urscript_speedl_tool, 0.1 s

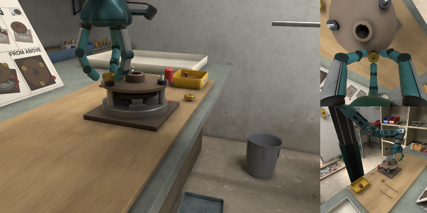R -103 121 545, 0 100 0, -16 0 -99, 38, tips 0 -27 153, 23 13 153, -24 14 152. Base. Camera 237, 1 34 94, 100 -2 0

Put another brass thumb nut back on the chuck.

speedl(in_tool([0.002, 0.004, -0.058, 0.00, 0.00, 0.00]), a=5)
rq_move(190)
set_thumb([0.000, 0.000, 0.000])
set_index([0.000, 0.000, 0.000])
set_middle([0.000, 0.000, 0.000])
set_base([0.000, 0.000, 0.00])
